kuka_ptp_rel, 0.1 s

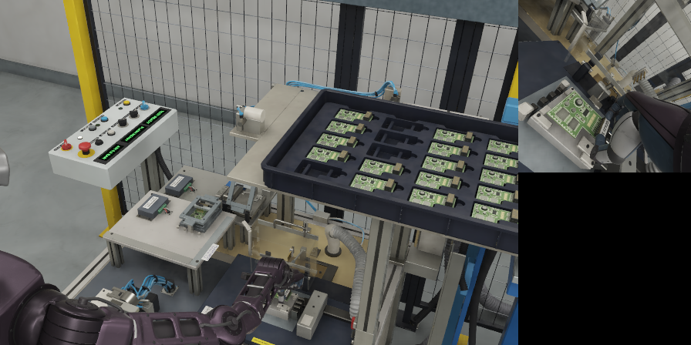R joints 49 31 -43 47 41 -44 5, 644 -316 69, 1 -10 -99, 100 2 1, 16, tips 14 19 91, 14 58 92, 5 38 53, -8 36 47, -19 36 42. Torso joints 560. Camera -359 -694 1212, 75 34 -57, 41 -91 0

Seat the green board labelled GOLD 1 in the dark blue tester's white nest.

PTP_REL {A1 0.15, A2 -0.18, A3 0.01, A4 -0.70, A5 0.27, A6 0.34, A7 -0.51}
GRIP(1.2)
